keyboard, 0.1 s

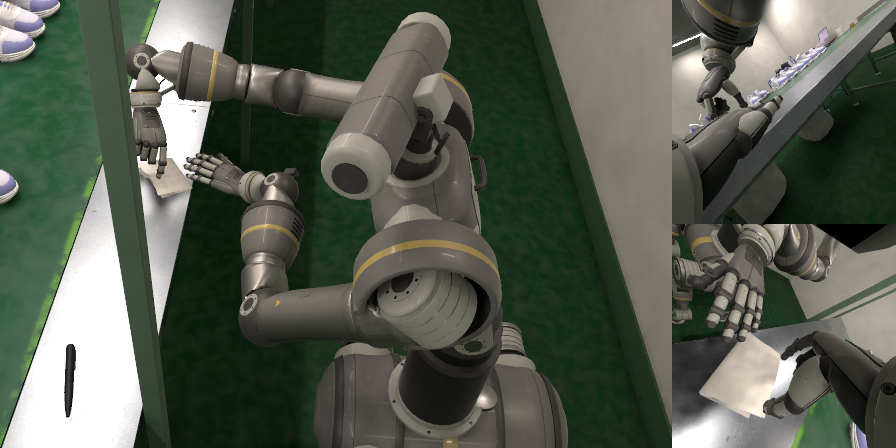R -265 1056 1129, -17 98 -12, 43 -4 -90, 38, tips 10 4 104, 17 74 105, 5 36 58, -8 34 51, -18 33 47. L -125 1124 1140, -31 89 33, 79 43 -44, 25, tips 47 -87 62, 23 -120 81, 3 -129 86, -15 -122 82, -33 -104 71. Camera 1910, 8 73 68, 99 -11 0

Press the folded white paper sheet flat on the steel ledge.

R> d1 f3 s1 x1 L> a1 f5 w3
